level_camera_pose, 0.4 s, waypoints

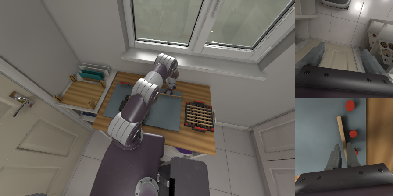R 174 792 546, 0 100 -1, 20 1 98, 18. L -463 643 -148, 0 100 0, -18 0 -98, 94. Base. Head -80 58. Camera 848, 0 85 53, 100 0 0
R544698387500600499520501598018 L384661213500600500482500402094 B500500500 E500500

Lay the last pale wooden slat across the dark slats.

R543702387500600500520500598018
